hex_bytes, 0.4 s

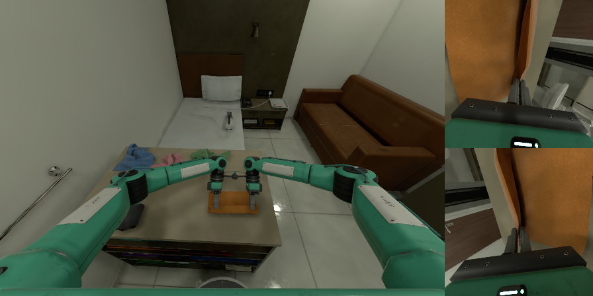R 142 693 337, -3 71 -71, 3 71 71, 7. L -30 692 342, -3 71 -71, -3 -71 -71, 3. Base. Head 0 42. Camera 1520, 0 67 74, 100 0 0

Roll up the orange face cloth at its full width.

7F982D7FC8AB7FB80BF448037CB80374B7F87F3F1E800800800800800
